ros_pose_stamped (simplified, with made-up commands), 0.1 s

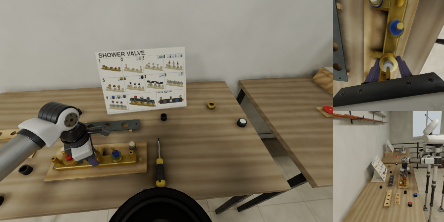R 510 231 68, 0 0 -100, -92 -38 0, 45. Base. Head -6 47. Camera 250 -8 563, 68 -7 -73, -10 -100 0
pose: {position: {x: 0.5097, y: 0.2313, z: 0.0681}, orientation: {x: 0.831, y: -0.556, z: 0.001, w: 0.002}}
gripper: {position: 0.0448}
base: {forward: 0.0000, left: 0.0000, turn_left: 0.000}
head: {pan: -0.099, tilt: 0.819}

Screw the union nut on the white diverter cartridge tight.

pose: {position: {x: 0.5095, y: 0.2312, z: 0.0682}, orientation: {x: 0.710, y: -0.704, z: 0.002, w: 0.001}}
gripper: {position: 0.0348}
base: {forward: 0.0000, left: 0.0001, turn_left: 0.000}
